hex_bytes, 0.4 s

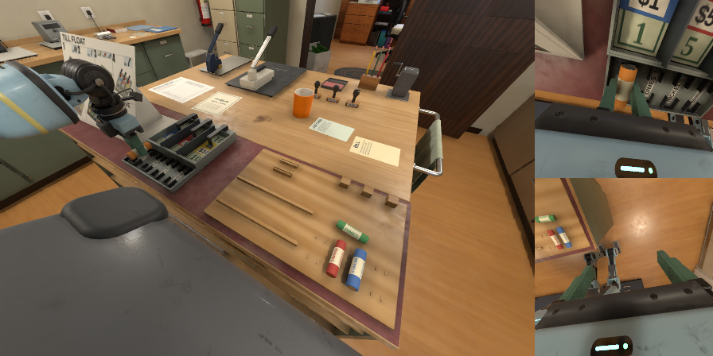R 350 143 -60, 0 100 0, 85 0 -52, 110. L -404 363 437, 0 100 0, 86 0 -52, 24. Base. Head 32 49. Camera 401, 0 75 66, 100 0 0

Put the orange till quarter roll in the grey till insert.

8008008008008008000008017FF821800800800FFA800800800800800
